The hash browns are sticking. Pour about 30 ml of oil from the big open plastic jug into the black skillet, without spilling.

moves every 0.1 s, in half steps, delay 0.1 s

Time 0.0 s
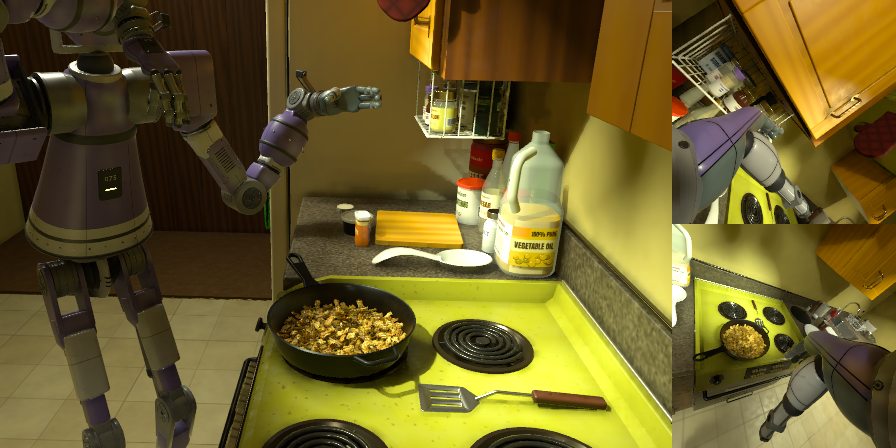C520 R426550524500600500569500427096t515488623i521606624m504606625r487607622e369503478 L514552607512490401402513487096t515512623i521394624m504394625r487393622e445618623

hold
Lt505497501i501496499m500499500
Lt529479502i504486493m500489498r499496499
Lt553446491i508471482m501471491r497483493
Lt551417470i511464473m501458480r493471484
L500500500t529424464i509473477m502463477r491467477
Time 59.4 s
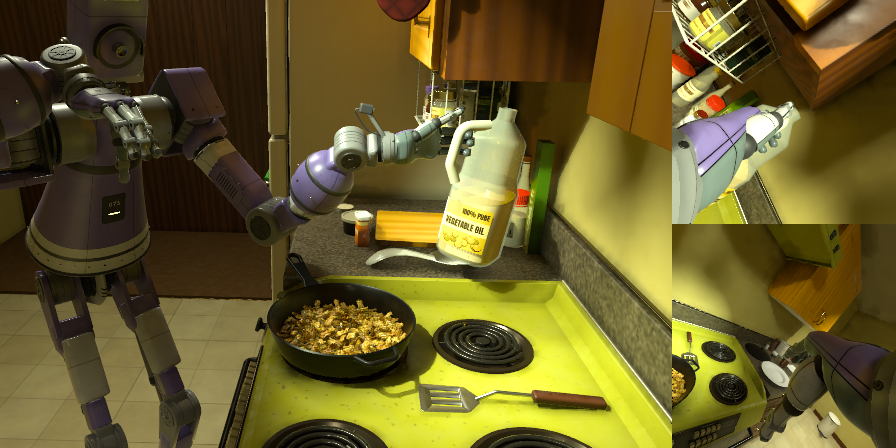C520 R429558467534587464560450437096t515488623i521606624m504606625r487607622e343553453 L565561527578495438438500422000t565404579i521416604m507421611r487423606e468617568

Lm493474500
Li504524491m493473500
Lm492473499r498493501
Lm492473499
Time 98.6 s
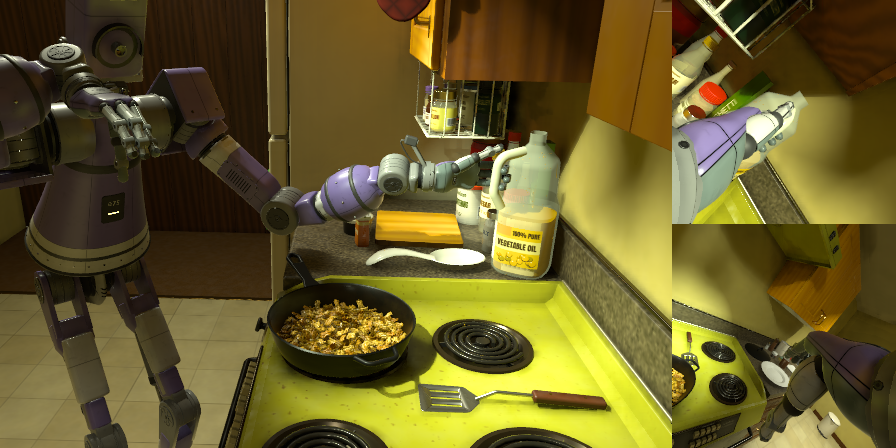C520 R428558467534587463559450437096t515488623i521606624m504606625r487607622e343553453 L588583542570502428428500430000t565404579i523419605m505416611r487422606e475616584

Lr500508498
hold
hold
Lm499488501
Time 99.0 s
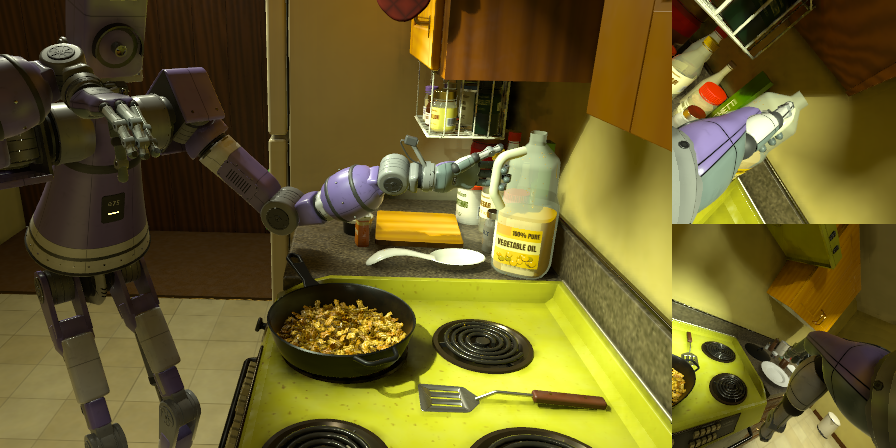C520 R428558467534587463559450437096t515488623i521606624m504606625r487607622e343553453 L588583542570502428428501430000t565404579i523419605m505416612r487421606e475616584

hold
hold
Lm499489501
hold
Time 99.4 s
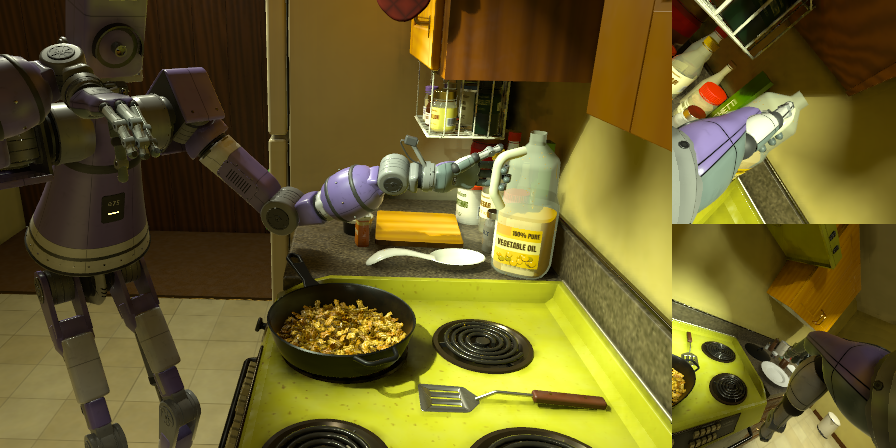C520 R428558467534587464559450437096t515488623i521606624m504606625r487607622e343553453 L588583542570502428428501430000t565404579i523419605m505416612r487421606e475616584

hold
hold
hold
hold
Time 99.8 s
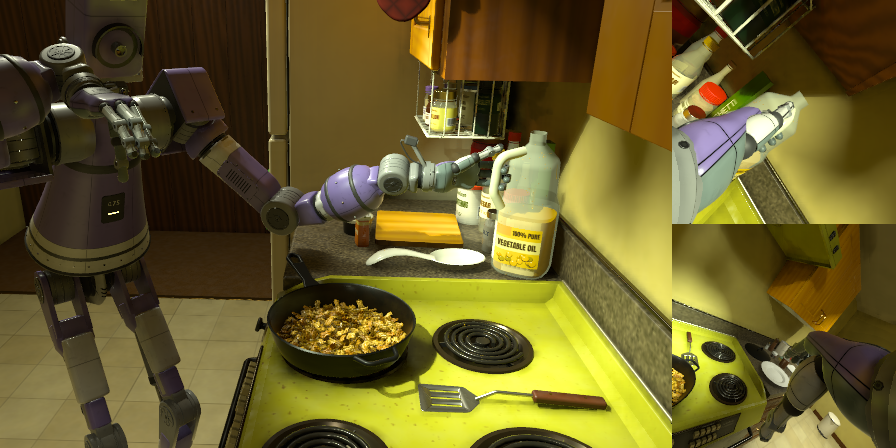C520 R428558467534587464559450437096t515488623i521606624m504606625r487607622e343553453 L588583542570502428428500430000t565404579i523419605m505416612r487421606e475616584

hold
hold
Lm499490501
hold
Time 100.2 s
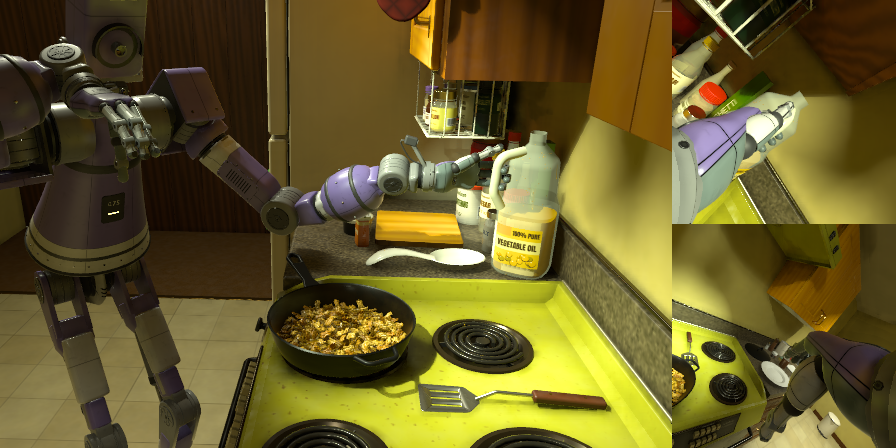C520 R428558467534587464559450437096t515488623i521606624m504606625r487607622e343553453 L588583542570502428428500430000t565404579i523419605m505416612r487421606e475616584

hold
Lr501508499
hold
hold
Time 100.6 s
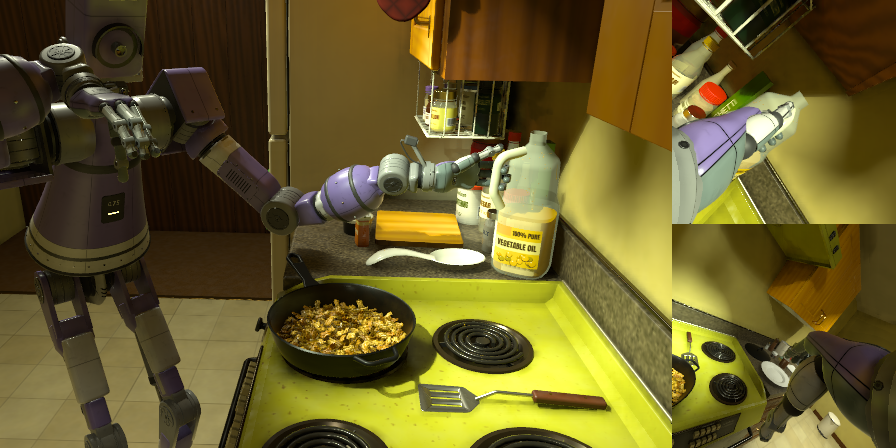C520 R428558467534587464559450437096t515488623i521606624m504606625r487607622e343553453 L588583542570502428428500430000t565404579i523419605m505416611r487421606e475616584

hold
hold
hold
Lm499491501
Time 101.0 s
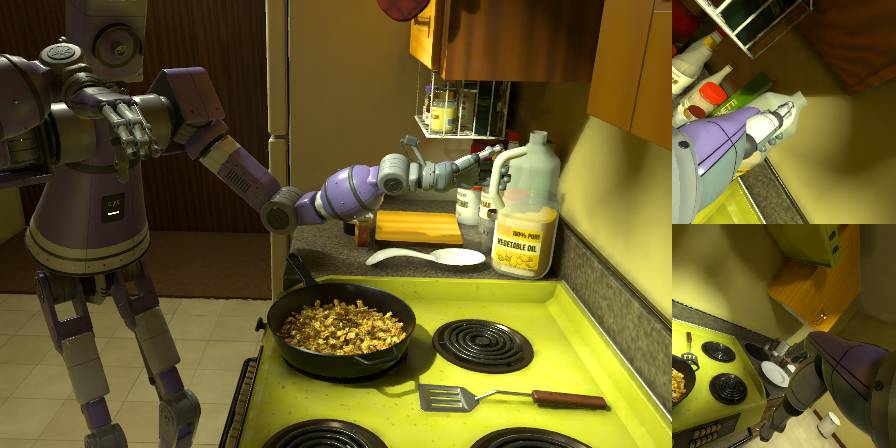C520 R428558467534587464559450437096t515488623i521606624m504606625r487607622e343553453 L588583542570502428428500430000t565404579i523419605m505416611r487421606e475616584

hold
Lr500509498
hold
hold
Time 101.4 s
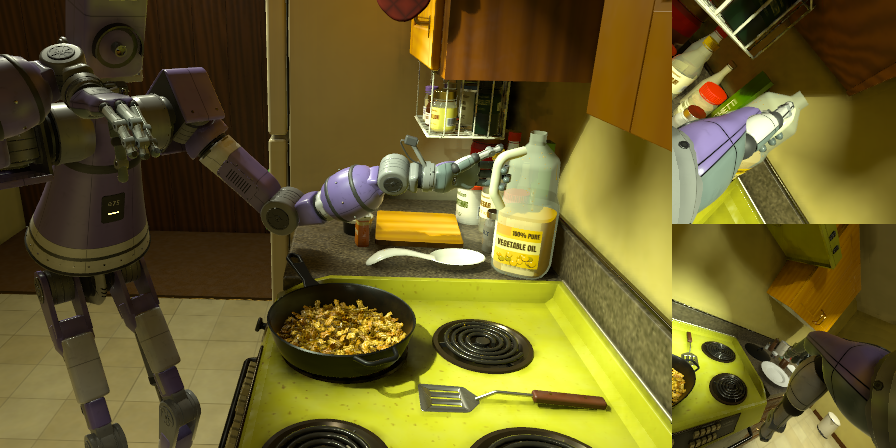C520 R428558467534587464559450437096t515488623i521606624m504606625r487607622e343553453 L588583542570502428428500430000t565404579i523419605m505416611r487421606e475616584

hold
hold
hold
hold
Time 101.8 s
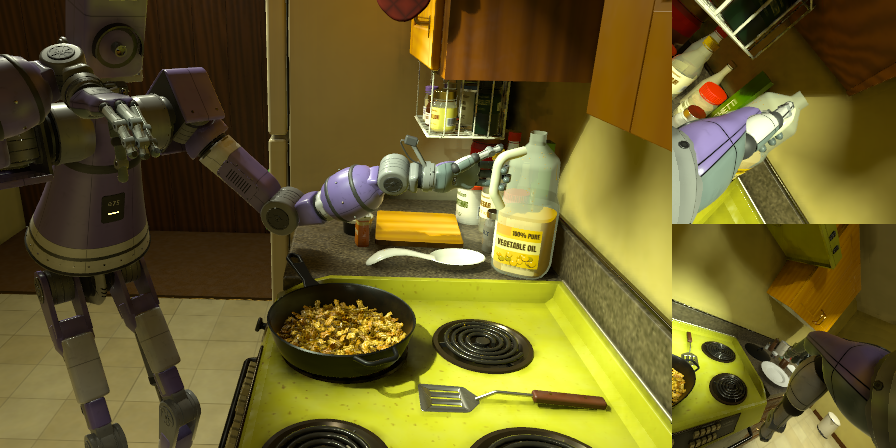C520 R428558467534587464559450437096t515488623i521606624m504606625r487607622e343553453 L588583542570502428428500430000t565404579i523419605m505416611r487421606e475616584

hold
hold
hold
L503510494496506502500
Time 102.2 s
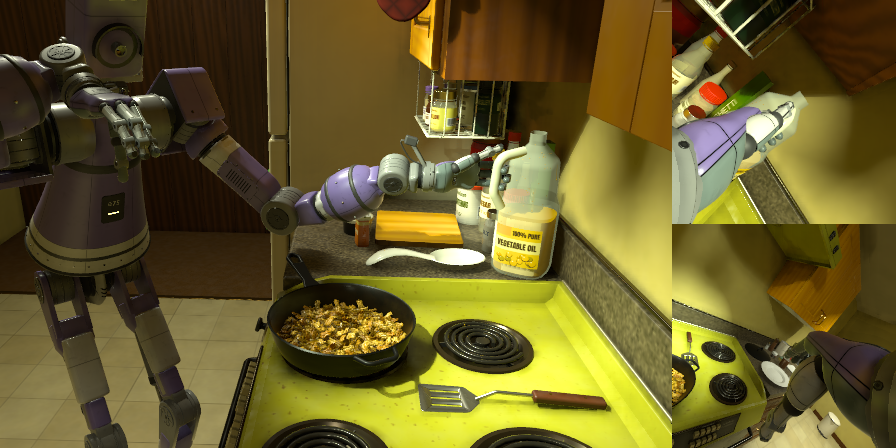C520 R428558467534587464559450437096t515488623i521606624m504606625r487607622e343553453 L588583542570502428428500430000t565404579i523419605m505416611r487421606e475616584

L506510497496510502500m498491501
L511512500499512501500r500508498
L513512501499514501500
L513514501497514503500m499491501
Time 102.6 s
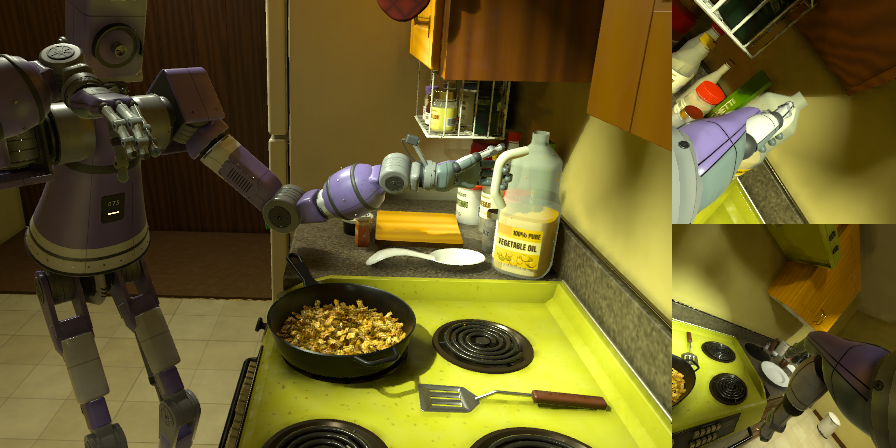C520 R428558467534587463559450437096t515488623i521606624m504606625r487607622e343553453 L589583543567502426426501433000t565404579i523419605m505417611r487422605e476615587

L516514501496514502500
hold
Lr500505499
Lm500488503
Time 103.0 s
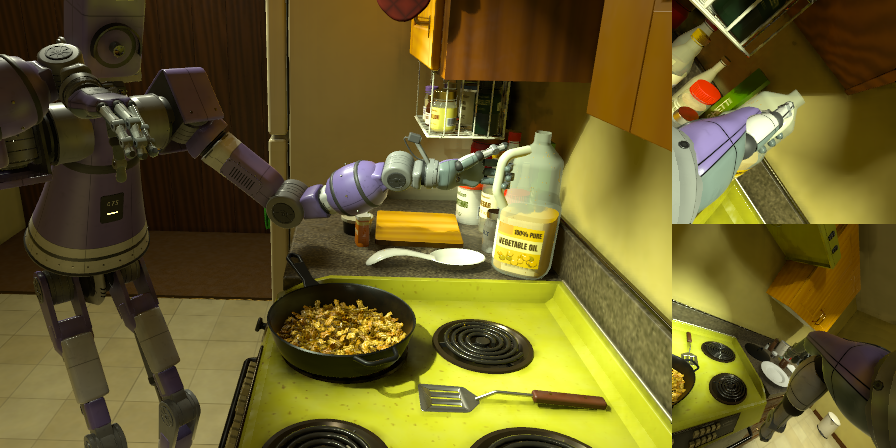C520 R428558467534587464559450437096t515488623i521606624m504606625r487607622e343553453 L590582544564501424424500436000t565404579i523419605m504419610r487424605e478614590

Li499509496m500487503r500504499
hold
Lm500486503r500503499
hold
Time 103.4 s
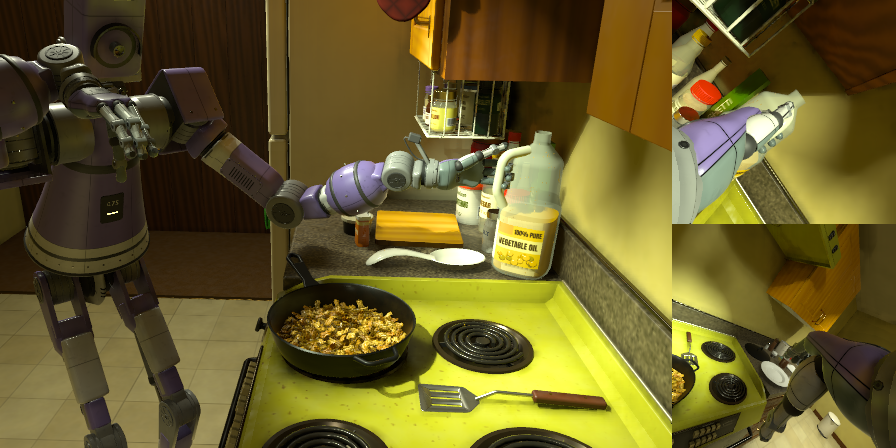C520 R428558467534587464559450437096t515488623i521606624m504606625r487607622e343553453 L590582544565501424424500435000t565404579i523419605m504419610r487424606e477614590

L511518497m500486503r500503499
Lt500501500i500501500m501498500r500498500
Lt509511507i500498507m500497502r500498501
Lt511539525i499490516m500493505r500497503
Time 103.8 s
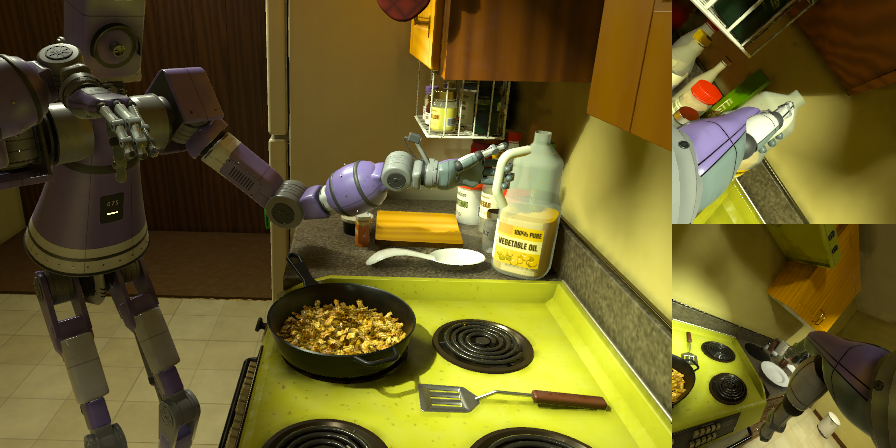C520 R428558467534587464559450437096t515488623i521606624m504606625r487607622e343553453 L590582544565501424424500435000t564404579i523418605m504418611r487423606e477614590

L511516497t494570541i498482518m499482512r500486512
Lt455589538i498480511m499479512r501477514
Lt446572522i499490504m499477509r501477511
Lt454544505m499481503r501487504
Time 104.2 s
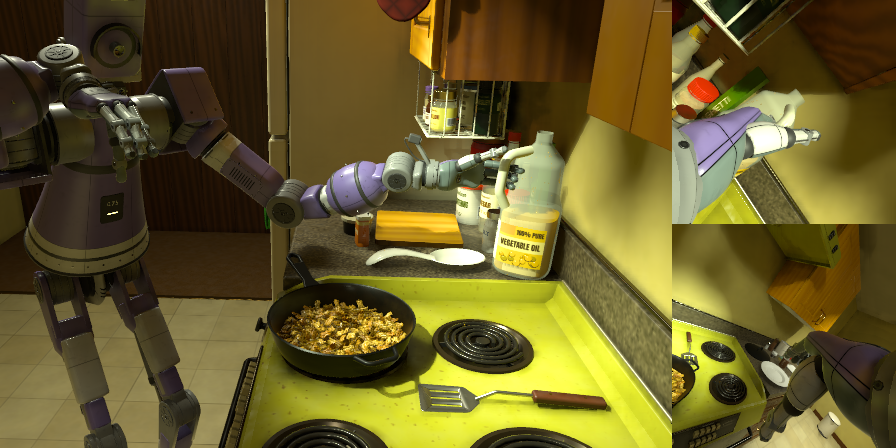C520 R428558467534587464559450437096t515488623i521606624m504606625r487607622e343553453 L590582543563501423423500437047t563467619i522398624m505412622r487409618e478614591

Lt479520497i499500501m498482500r500492500
Lt490508497m498480497r500489498
L506514511500500503500i498501500m497478496r500488498
L507514510m497477495r500487497
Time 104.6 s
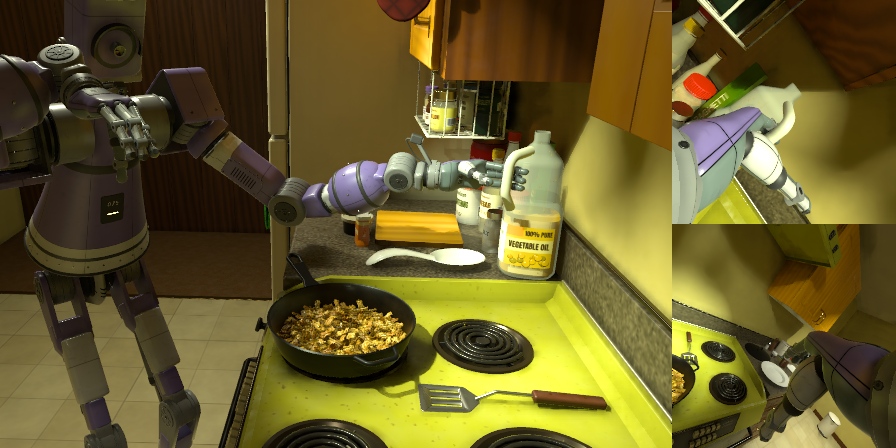C520 R428558467534587464559450437096t515488623i521606624m504606625r487607622e343553453 L590583542561500421421500439096t518511623i522393624m505405628r487400623e478613592

Lt499500500m497476493r500488496
Lm496474492r501488495
Lm496473491r501488495
Li498503501m496471490r501487495
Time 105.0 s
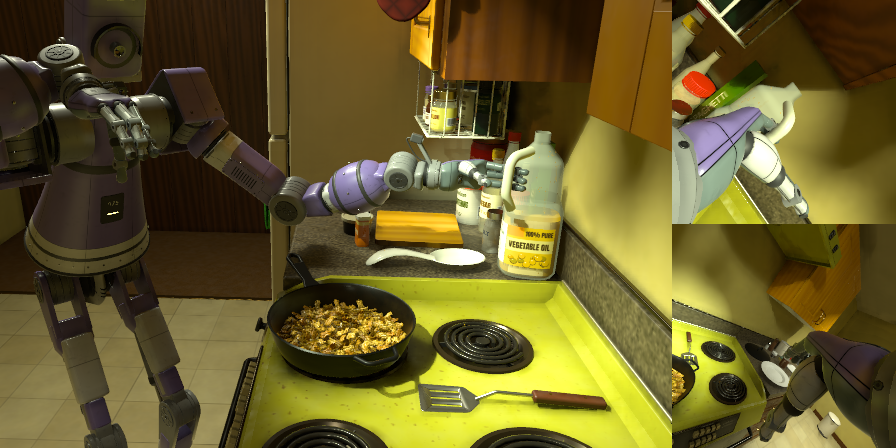C520 R428558467534587464559450437096t515488623i521606624m504606625r487607622e343553453 L590583542560500420420499440096t515512623i522392624m505404628r487397624e479613593

Lm495470489r501487494
Li498505501m495469488r501487494
Li498507502m495469488
Lm495468488r501488495
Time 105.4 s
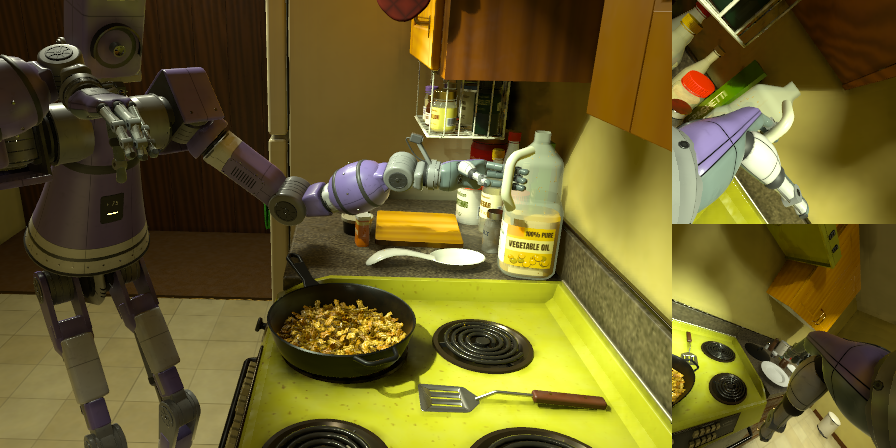C520 R428558467534587464559450437096t515488623i521606624m504606625r487607622e343553453 L590582541560500420420499440096t515512623i521390622m505400627r487395622e479613593

L508516515i499509503m495467487r501487495
Li499510503
Li499512504m494467487
Li499513504r502487495
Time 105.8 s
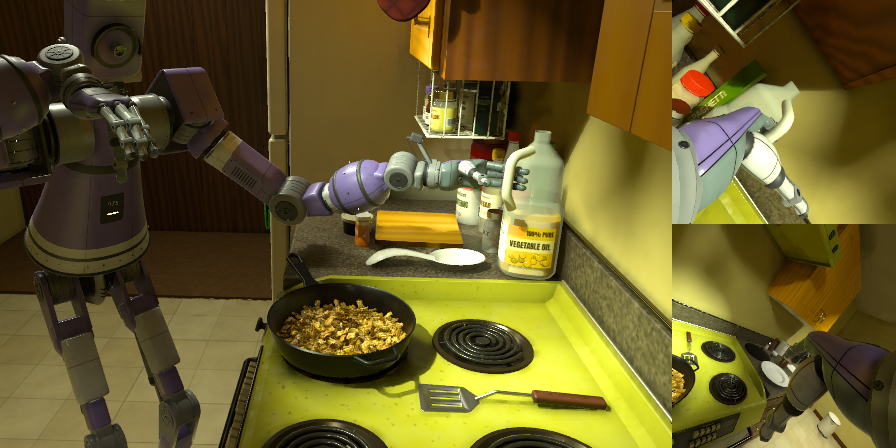C520 R428558467534587464559450437096t515488623i521606624m504606625r487607622e343553453 L590582541559500419419498441096t515512623i521389622m505400627r487394622e479612593

Li499514504
Li499515504
Li499516505r502488494
Li499517505
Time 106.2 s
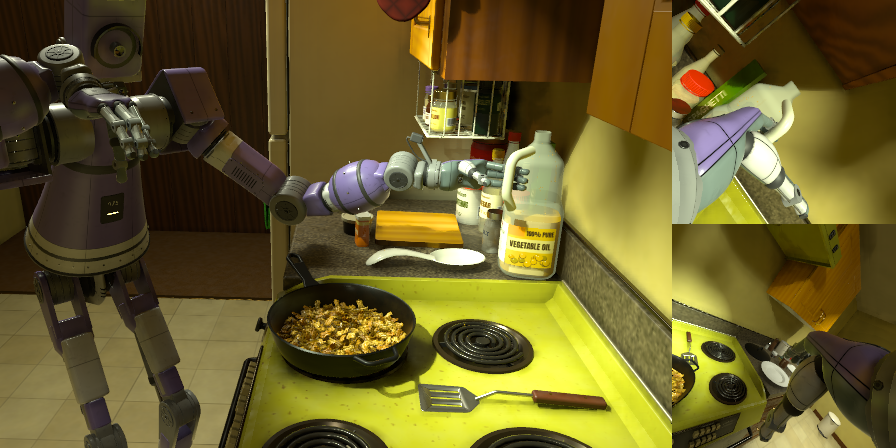C520 R428558467534587464559450437096t515488623i521606624m504606625r487607622e343553453 L590582541559500419419498441096t515512623i521389622m505399627r487393622e479612593

Li499518505m493468486
Li499519505
Li499520505r502486494
Li499521505
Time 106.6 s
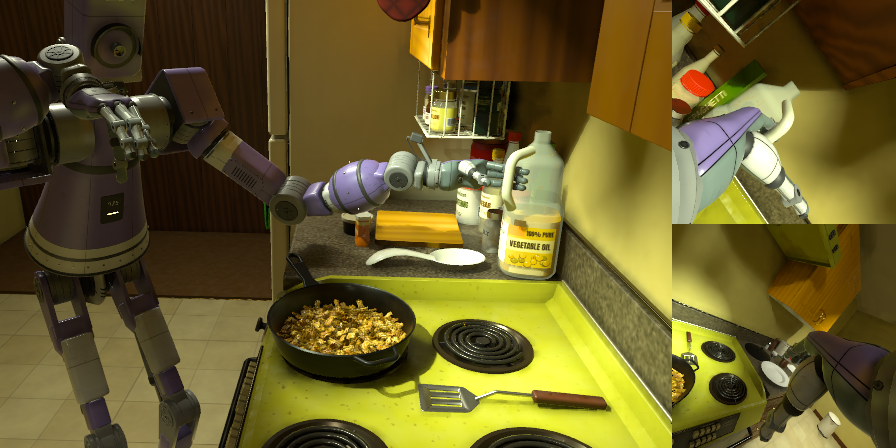C520 R428558467534587464559450437096t515488623i521606624m504606625r487607622e343553453 L590582541559500419419498441096t515512623i521390622m505400627r487395622e479612593

Li499521506
Li499522506m492466486r502485494
Li499523506
hold
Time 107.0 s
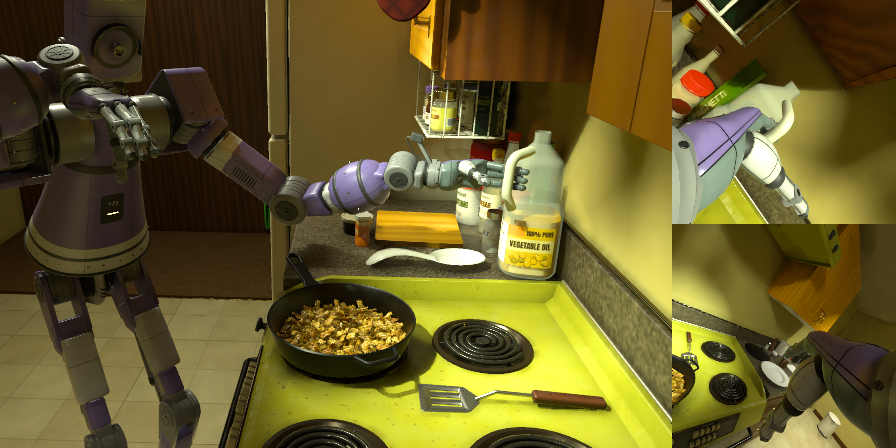C520 R428558467534587464559450437096t515488623i521606624m504606625r487607622e343553453 L590582541559500419419498441096t515512623i521390622m505401627r487395622e479612593

Lm492465486r502485494
hold
Lr502484493
Lm491465486
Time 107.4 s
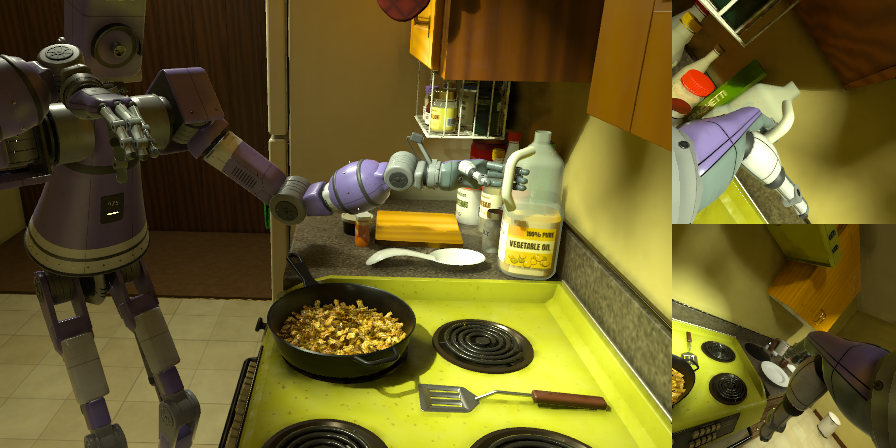C520 R428558467534587464559450437096t515488623i521606624m504606625r487607622e343553453 L590582541559500419419498441096t515512623i521390622m505401627r487394622e479612593

hold
hold
hold
hold
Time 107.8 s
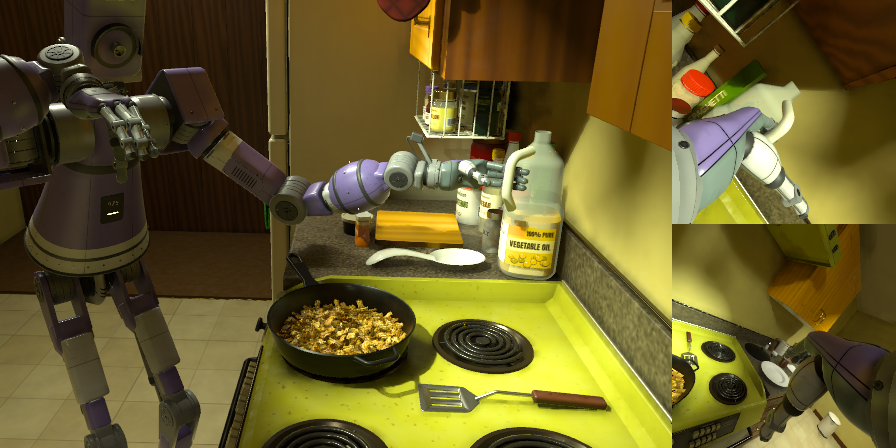C520 R428558467534587464559450437096t515488623i521606624m504606625r487607622e343553453 L590582541559500419419498441096t515512623i521390622m505400628r487394622e479612593

Li500523506
hold
Lm490466485
Lr502484492
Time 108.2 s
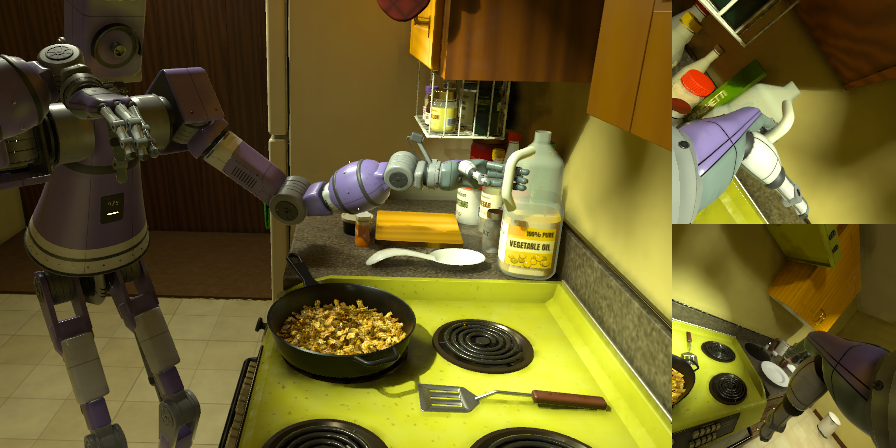C520 R428558467534587464559450437096t515488623i521606624m504606625r487607622e343553453 L590582541559500419419498441096t515512623i521390622m505400628r487394622e479612593

hold
Lr502483492
hold
Li500524506
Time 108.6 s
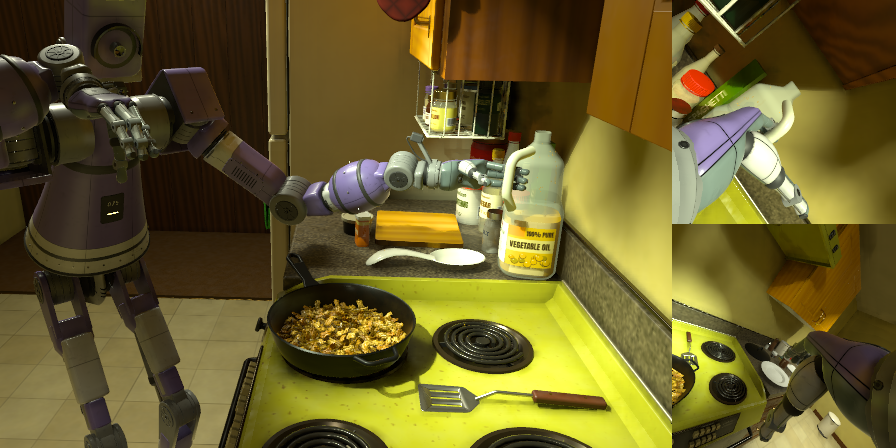C520 R428558467534587464559450437096t515488623i521606624m504606625r487607622e343553453 L590582541559500419419498441096t515512623i521390622m505400627r488395622e479612593

Lr502482492
hold
Lm489466485
Lr502481492
